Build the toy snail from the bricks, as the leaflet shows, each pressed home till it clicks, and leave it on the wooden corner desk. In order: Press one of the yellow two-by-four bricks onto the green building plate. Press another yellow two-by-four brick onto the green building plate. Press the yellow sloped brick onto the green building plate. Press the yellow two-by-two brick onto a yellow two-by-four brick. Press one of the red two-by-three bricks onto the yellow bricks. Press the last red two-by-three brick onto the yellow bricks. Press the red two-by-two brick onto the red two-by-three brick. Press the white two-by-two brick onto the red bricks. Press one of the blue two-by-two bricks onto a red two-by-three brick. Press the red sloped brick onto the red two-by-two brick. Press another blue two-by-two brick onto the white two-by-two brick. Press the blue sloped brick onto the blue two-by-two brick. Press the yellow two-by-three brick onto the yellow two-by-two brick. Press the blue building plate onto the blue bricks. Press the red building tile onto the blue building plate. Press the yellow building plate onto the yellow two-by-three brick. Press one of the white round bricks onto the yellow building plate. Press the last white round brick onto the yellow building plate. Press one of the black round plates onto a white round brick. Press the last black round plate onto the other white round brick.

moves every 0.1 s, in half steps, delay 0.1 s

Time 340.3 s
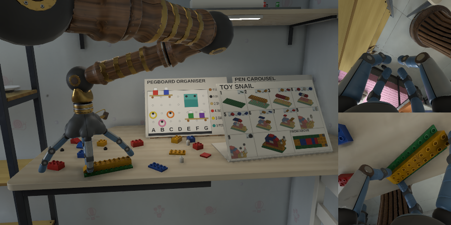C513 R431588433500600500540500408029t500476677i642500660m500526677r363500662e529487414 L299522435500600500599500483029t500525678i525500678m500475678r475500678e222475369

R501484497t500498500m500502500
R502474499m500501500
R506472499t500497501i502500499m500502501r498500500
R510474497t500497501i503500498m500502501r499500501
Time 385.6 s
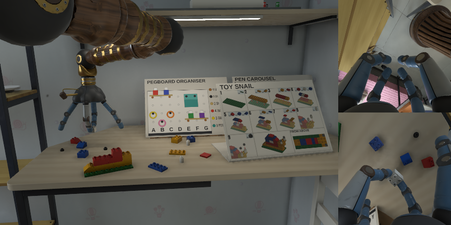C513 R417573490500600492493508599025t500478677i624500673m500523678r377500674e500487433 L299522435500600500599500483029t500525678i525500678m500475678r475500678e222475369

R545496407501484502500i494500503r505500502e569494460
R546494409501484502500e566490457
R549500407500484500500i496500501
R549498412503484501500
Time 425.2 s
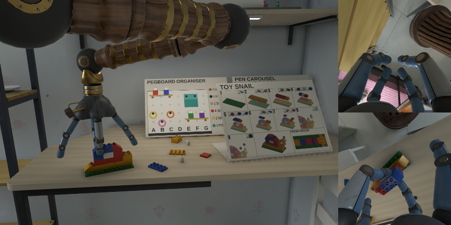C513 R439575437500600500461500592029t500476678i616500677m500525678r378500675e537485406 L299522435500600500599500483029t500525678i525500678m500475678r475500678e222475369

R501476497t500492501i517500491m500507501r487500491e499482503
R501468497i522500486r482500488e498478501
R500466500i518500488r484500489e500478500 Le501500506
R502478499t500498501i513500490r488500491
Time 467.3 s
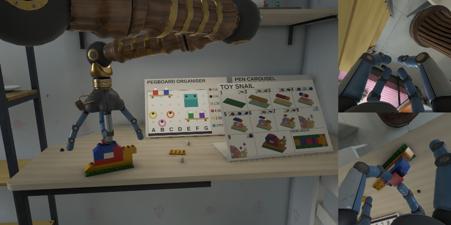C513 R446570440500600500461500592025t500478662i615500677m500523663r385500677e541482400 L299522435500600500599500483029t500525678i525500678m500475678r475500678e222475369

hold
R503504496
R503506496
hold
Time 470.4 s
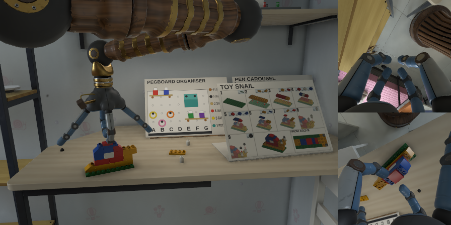C513 R447568440500600500460500592042t500468662i644500660m500530662r355500658e542481400 L299522435500600500599500483029t500525678i525500678m500475678r475500678e222476369

R566492536500520500500t500500499i502500498m500498500r500500501e525492465
R577498541500522500500t500502498i498500501m500496498r504500504e526494462
R580500547500524500500t500500501i503500497m500502501r499500499e521498467
R581504548502524499500t500501502e518502470
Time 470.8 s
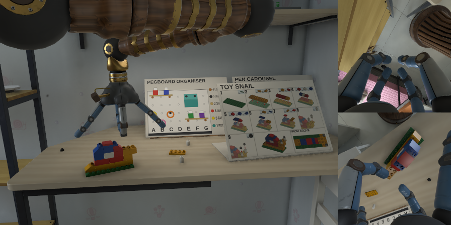C513 R460566448500600500473500596039t500469661i641500662m500527661r356500659e547479392 L299522435500600500599500483029t500525678i525500678m500475678r475500678e222476369

R581510548502524499500i509500492e516508474
R584514549502526499500t500501500i505500496e511508481
R584520549502524499500i505500496e507514487
R581526548502524499500i502500498e504516491
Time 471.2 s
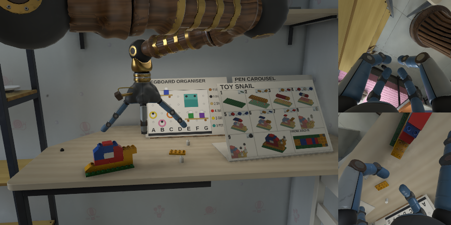C513 R478568459499600500492500600041t500469663i644500660m500530663r354500658e550480386 L299522435500600500599500483029t500525678i525500678m500475678r475500678e222476369

R572540544502522499500e498522501
R561554541502520499500i502500498
R548562532502514499500
R529562517501508497500
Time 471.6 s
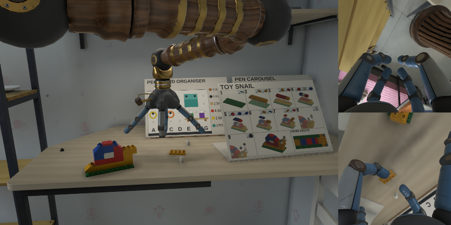C513 R494577470499600499509501600041t500470663i644500660m500530663r354500657e551485385 L300521435500600500599500483029t500525678i525500678m500475678r475500678e222476369

R512550505501504497500
R502534499502502499500
R501518497
hold
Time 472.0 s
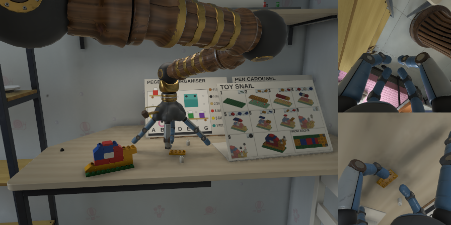C513 R498588472500600499514501599041t500470663i644500659m500531663r354500657e550492385 L300522435500600500599500483029t500525678i525500678m500475678r475500678e222476369

hold
hold
hold
R499510494e496500506
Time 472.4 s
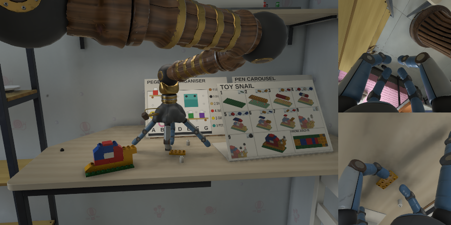C513 R499589472500600500514500599041t500470663i644500659m500531663r354500657e550493385 L300522435500600500599500483029t500525678i525500678m500475678r475500678e222476369

R497520490
R496522493
R498520496
R501516497
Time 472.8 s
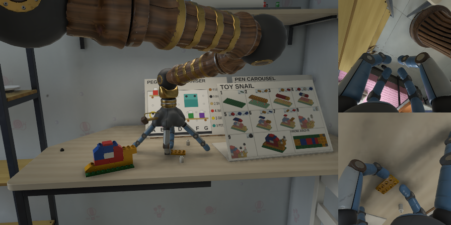C513 R498594471500600499514501599041t500470663i644500659m500531663r354500657e550494385 L299522435500600500599500483029t500525678i525500678m500475678r475500678e222476369

R501510497
hold
hold
Rt500505500i502500498m500495500
hold
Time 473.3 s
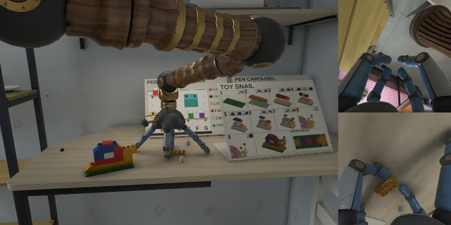C513 R498595471500600500514500599041t500470663i644500659m500530663r354500657e550496385 L299522435500600500599500483029t500525678i525500678m500475678r475500678e222476369

Rt500505500
Rt500504500m500495500
Rt500504500
Rt500504500m500496500
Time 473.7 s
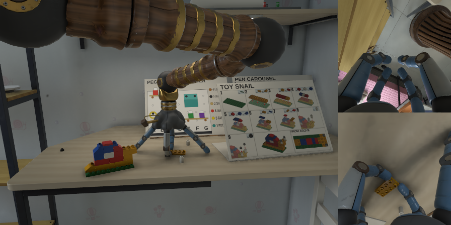C513 R498595471500600500514500599028t500476663i643500660m500524662r354500657e550496385 L299522435500600500599500483029t500525678i525500678m500475678r475500678e222476369

Rt500500499i502500498m500499499r501500501
Rt500502498i499500501m500496497r505500505
Ri495500504r508500506
Ri493500505m500495498r508500506
R502496499i493500505m500496498r508500506
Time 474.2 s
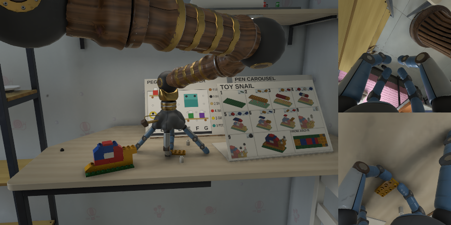C513 R498595471500600500514500599026t500477662i641500662m500523662r358500661e550496385 L299522435500600500599500483029t500525678i525500678m500475678r475500678e222476369

R500488500i492500506r508500506
R499476498t500503499i492500505r508500505
R499462498i492500505r508500505
R495448496502504499500i494500504r508500505e503470501
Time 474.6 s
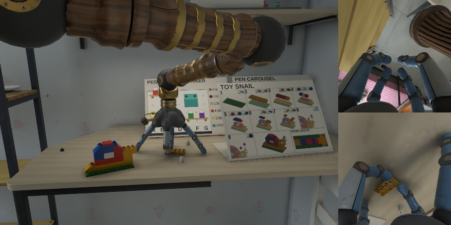C513 R498593471500600499514501599025t500477662i632500668m500522662r368500668e550495385 L300522435500600500599500483029t500525678i525500678m500475678r475500678e222476369

R486432489500512500500i493500504m500496498r507500504e502460504
R471432483500524500500t500503498r506500504e500464504
R453442479500536500500e497472508
R442456474498546501500i497500501
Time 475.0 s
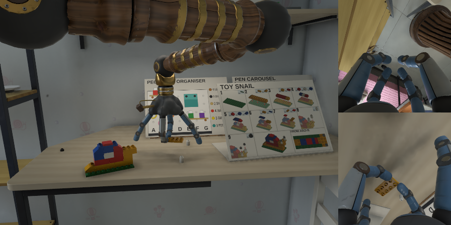C513 R494580470500600500524500597025t500478663i624500673m500523662r377500673e551487384 L300522435500600500599500483029t500525678i525500678m500475678r475500678e222476369

R436468472498552501500
R433480469500554500500
R431488466500554500500e489498522
R429490467501554502500
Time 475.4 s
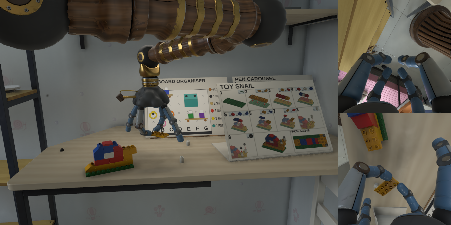C513 R480572464501600500559499581025t500478662i620500675m500523662r378500675e550484388 L299522435500600500599500483029t500525678i525500678m500475678r475500678e222476369

R431494470499554503500
R439502473498550501500
R451510475498540501500
R469514482499524503500e489512514
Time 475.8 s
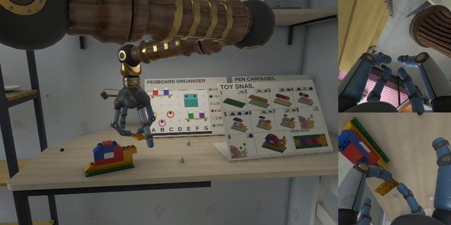C513 R465571457500600500587500550025t500478662i620500674m500523662r378500675e546486393 L299522435500600500599500483029t500525678i525500678m500475678r475500678e222476369

R489518492501510502500
R501516497
hold
hold
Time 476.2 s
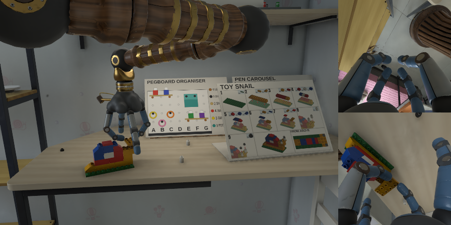C513 R461575456500600500592500540025t500478662i620500674m500523662r378500675e545488395 L299522435500600500599500483029t500525678i525500678m500475678r475500678e222476369

R501498497
hold
R502502495
R504506494
R504508494
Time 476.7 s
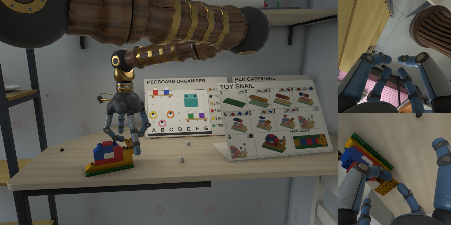C513 R461575455500600500592500540025t500478662i620500674m500523662r378500675e545489395 L299522435500600500599500483029t500525678i525500678m500475678r475500678e222476369

R502506495
R503504496
hold
hold
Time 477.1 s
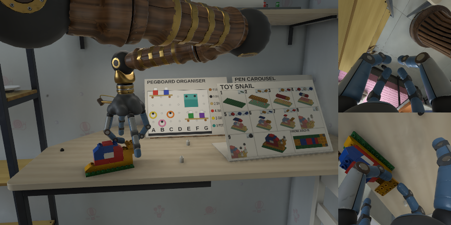C513 R461577455500600500592500540025t500478662i620500674m500523662r378500675e545490394 L299522435500600500599500483029t500525678i525500678m500475678r475500678e222476369

hold
R499500498
hold
R502502499
R502504499
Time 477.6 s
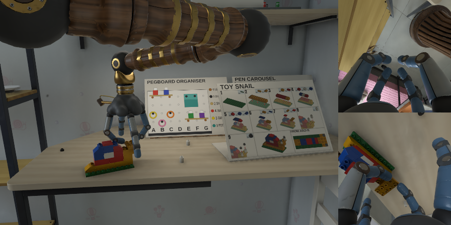C513 R461577455500600500592500540025t500478662i620500674m500523662r378500675e545490395 L299522435500600500599500483029t500525678i525500678m500475678r475500678e222476369

hold
R501500497
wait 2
Rt500502499m500498499
Rt500499500m500499500
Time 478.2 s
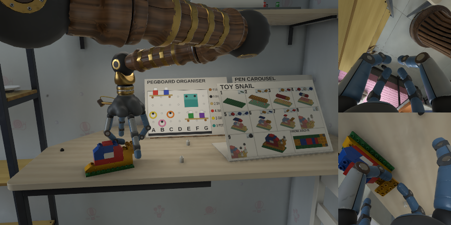C513 R461578455500600500592500540025t500478662i620500674m500523662r378500675e545490395 L299522435500600500599500483029t500525678i525500678m500475678r475500678e222476369

Rm500501500
Rt500498500m500502500
Rt500497500m500503500
Rt500493500i511500494m500507500r490500494
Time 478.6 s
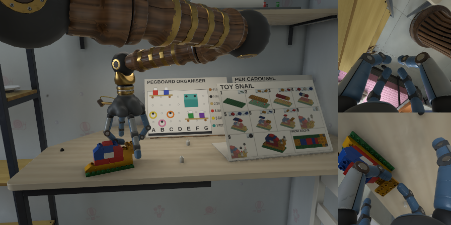C513 R461578455500600500592500540028t500476662i620500674m500524662r378500675e545490395 L299522435500600500599500483029t500525678i525500678m500475678r475500678e222476369

Ri518500489r485500490
Ri519500488r482500487
Ri513500490m500502501r486500489
Rt500499500i508500494r490500492
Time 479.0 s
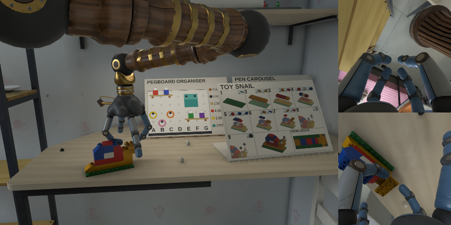C513 R461578455500600500592500540040t500470662i640500663m500530662r362500664e545490395 L299522435500600500599500483029t500525678i525500678m500475678r475500678e222476369

Ri505500496
R501498497r497500498
Ri501500499r498500499
hold
R501498497i501500499
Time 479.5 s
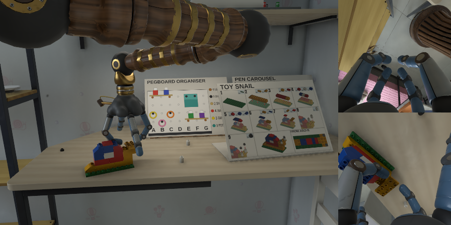C513 R461578455500600500592500540041t500469662i645500658m500530663r354500658e545490395 L299522435500600500599500483029t500525678i525500678m500475678r475500678e222476369

Ri503500498
hold
R502496499i501500498
R502490499i501500499
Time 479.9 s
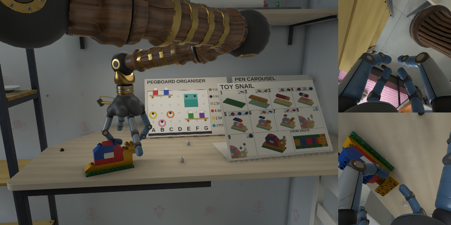C513 R461578455500600500592500540041t500469662i645500658m500530663r355500659e545490395 L299522435500600500599500483029t500525678i525500678m500475678r475500678e222476369

R503478496500496500500
R503464496500490500500
R504464494500474500500e502472499
R503478489500452500500e502474499
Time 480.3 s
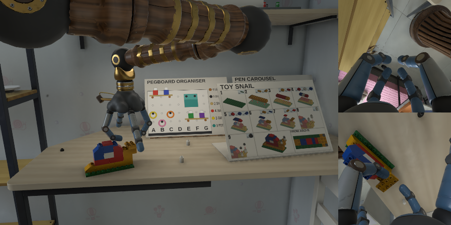C513 R461573455500600500590500543041t500469662i647500657m500530663r355500659e545488394 L299522435500600500599500483029t500525678i525500678m500475678r475500678e222476369

R504490487500438500500
R506496486500434500500
R506496486500434500500e501488497
R504500487500434500500e502488499
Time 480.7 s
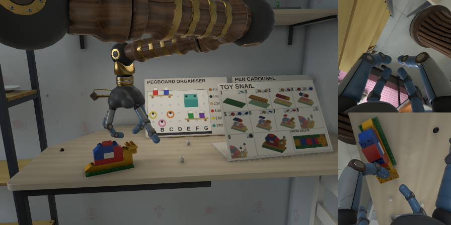C513 R462570453500600500563500578041t500469662i646500657m500530663r355500659e546484393 L299522435500600500599500483029t500525678i525500678m500475678r475500678e222476369

R505498488500434500500e501492497
R505500488500434500500e501494497
R504502487500434500500e501498497
R504504487500434500500e501498497
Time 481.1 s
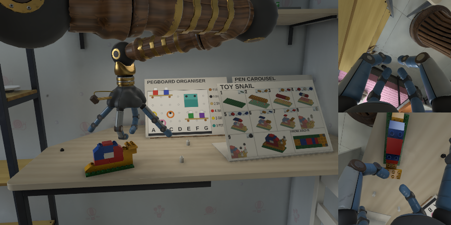C513 R463570450500600500516500599041t500469662i646500657m500530663r355500659e547481391 L299522435500600500599500483029t500525678i525500678m500475678r475500678e222476369

R503506489500440500500e498498501
R502506490500450500500e500498500
R503510492500464500500
R504514494500480500500
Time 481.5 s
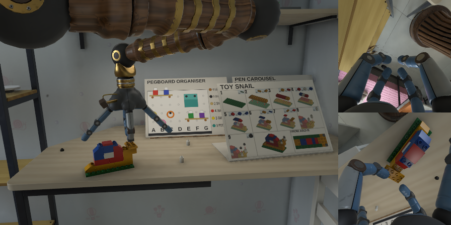C513 R463571448500600500469500595041t500469662i646500657m500530663r355500659e548480390 L299522435500600500599500483029t500525678i525500678m500475678r475500678e222476369

R503510496500490500500
R501504497
hold
hold
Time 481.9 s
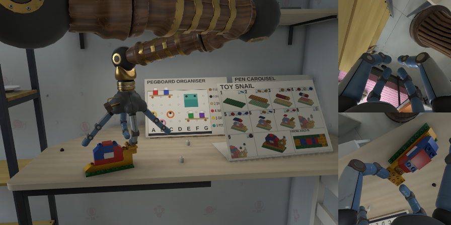C513 R463574448500600500459500591041t500469662i646500657m500530663r355500659e548481390 L299522435500600500599500483029t500525678i525500678m500475678r475500678e222476369

hold
R501500497t500505500m500494500
R500502496t500511500m500489500
R500502496t500512501m500488500
R501502497t500511500m500488499
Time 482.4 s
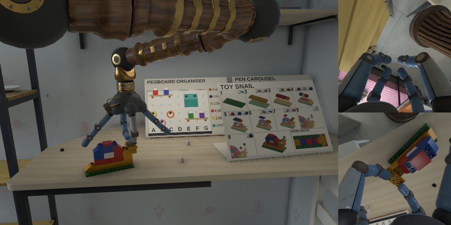C513 R463574447500600500460500591027t500477663i646500657m500523663r355500659e548482390 L299522435500600500599500483029t500525678i525500678m500475678r475500678e222476369

R501502497t500501499i499500501m500496498
R501504497t500506495i494500505m500489493r502500502
Rt500501500i500500501m500499500r499500499
R501504497t500505498i498500502m500494497r501500500
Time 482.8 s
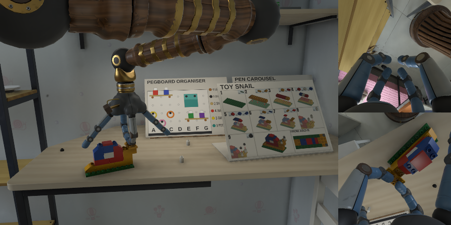C513 R463575447500600500460500592008t500485660i643500660m500512660r356500659e548482390 L299522435500600500599500483029t500525678i525500678m500475678r475500678e222476369

R501516497t500507496i493500505m500490493r504500503
R501526497t500500502i502500498m500501503r497500497
R502526499t500499502i503500498m500502502r495500495
R502524499t500499503i497500503m500500502r498500498
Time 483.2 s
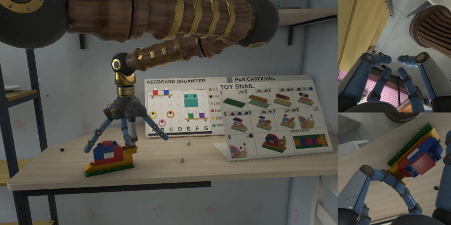C513 R463578447500600500460500592000t500490657i642500661m500507657r361500663e548485391 L299522435500600500599500483029t500525678i525500678m500475678r475500678e222476369

Rt500499503i492500506r504500503
R500522500t500500503i492500506m500498501r506500504
Rt500500503i492500506m500498501r504500503
Ri492500505r502500501
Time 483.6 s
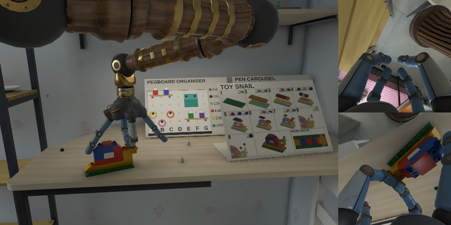C513 R463578447500600500460500592000t500491656i636500666m500507656r369500670e548485391 L299522435500600500599500483029t500525678i525500678m500475678r475500678e222476370

R502518499t500501502m500498500r497500498
R502510499t500497504i500500499m500503503r495500496e497498504
R502498499t500489506i508500495m500512506r490500493
R502490499t500485506i510500493m500518507r485500488
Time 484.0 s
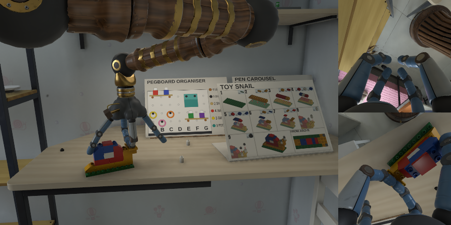C513 R463578447500600500460500591000t500490657i632500668m500507656r371500671e547484391 L299522435500600500599500483029t500525678i525500678m500475678r475500678e222476370

R503484496t500484506i512500491m500518506
R502476495t500489504m500513504
R503470496t500496501i505500496m500506501r491500492
R503480496t500501500i503500497m500501500r493500494
